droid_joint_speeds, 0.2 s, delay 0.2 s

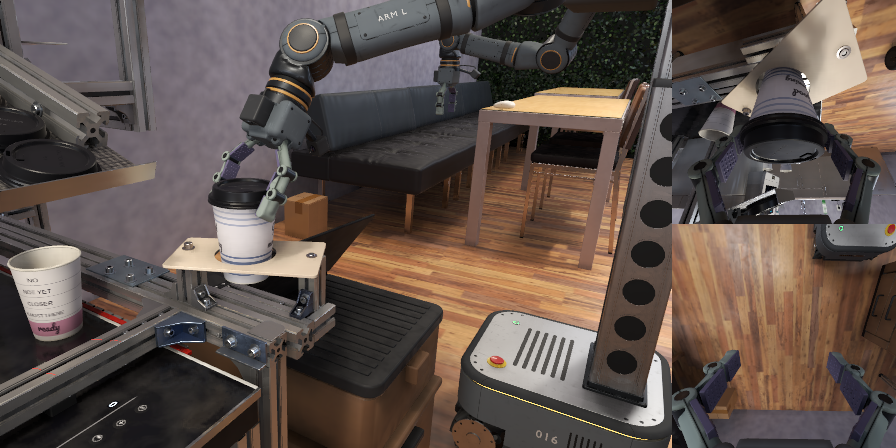R joints 18 25 83 25 -102 -3, 504 -374 805, 0 0 -100, 0 100 0, 106. L joints 4 56 52 33 -53 59, 384 767 777, 11 51 -85, -98 21 -1, 92. Torso joints 719. Camera -35 1218 957, 49 -81 -32, -85 -52 2

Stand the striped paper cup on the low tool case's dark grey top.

[0.00, 0.00, 0.00, 0.00, 0.00, 0.00, 0.00, -0.56, 0.43, 0.87, 0.20, -0.28, 0.78, 0.18, 0.000]
